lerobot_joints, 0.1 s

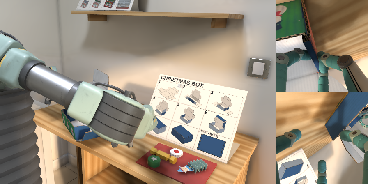R joints 44 70 -73 101 137 -36 -72, 466 -262 97, 35 75 -57, 13 56 82, 76, tips 0 -49 147, 38 22 147, -39 23 147. L joints 62 35 -89 115 62 -100 30, 518 134 68, 53 1 -85, -7 100 -3, 10, tips 0 -4 143, 13 -20 142, -11 -3 138. Torso joints 434. Base. Camera -151 -862 540, 73 61 -31, 65 -76 3
{"right_j1.pos": 44.4, "right_j2.pos": 70.2, "right_j3.pos": -72.5, "right_j4.pos": 101.5, "right_j5.pos": 137.3, "right_j6.pos": -35.7, "right_j7.pos": -72.2, "right_grip.pos": 54, "right_thumb_x.pos": 0.0, "right_thumb_y.pos": -49.0, "right_thumb_z.pos": 147.0, "right_index_x.pos": 38.4, "right_index_y.pos": 22.1, "right_index_z.pos": 146.9, "right_middle_x.pos": -39.0, "right_middle_y.pos": 22.6, "right_middle_z.pos": 147.1, "left_j1.pos": 62.4, "left_j2.pos": 34.8, "left_j3.pos": -89.3, "left_j4.pos": 115.5, "left_j5.pos": 61.6, "left_j6.pos": -100.0, "left_j7.pos": 29.7, "left_grip.pos": 7, "left_thumb_x.pos": 0.0, "left_thumb_y.pos": -3.6, "left_thumb_z.pos": 143.0, "left_index_x.pos": 12.8, "left_index_y.pos": -20.1, "left_index_z.pos": 142.4, "left_middle_x.pos": -10.8, "left_middle_y.pos": -2.5, "left_middle_z.pos": 137.8, "t1.pos": 433.5, "forward.pos": 0.0, "left.pos": 0.0, "turn_left.pos": 0.0}

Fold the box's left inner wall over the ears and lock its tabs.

{"right_j1.pos": 45.7, "right_j2.pos": 67.4, "right_j3.pos": -71.4, "right_j4.pos": 96.4, "right_j5.pos": 140.9, "right_j6.pos": -42.8, "right_j7.pos": -73.7, "right_grip.pos": 43, "right_thumb_x.pos": 0.0, "right_thumb_y.pos": -44.0, "right_thumb_z.pos": 146.0, "right_index_x.pos": 29.4, "right_index_y.pos": 17.1, "right_index_z.pos": 145.0, "right_middle_x.pos": -29.0, "right_middle_y.pos": 16.7, "right_middle_z.pos": 145.1, "left_j1.pos": 61.9, "left_j2.pos": 33.1, "left_j3.pos": -89.9, "left_j4.pos": 116.5, "left_j5.pos": 64.1, "left_j6.pos": -107.0, "left_j7.pos": 38.8, "left_grip.pos": 15, "left_thumb_x.pos": -8.0, "left_thumb_y.pos": -30.6, "left_thumb_z.pos": 118.0, "left_index_x.pos": 6.5, "left_index_y.pos": 19.6, "left_index_z.pos": 128.3, "left_middle_x.pos": 5.0, "left_middle_y.pos": 2.6, "left_middle_z.pos": 127.7, "t1.pos": 433.1, "forward.pos": 0.0, "left.pos": 0.1, "turn_left.pos": 0.0}
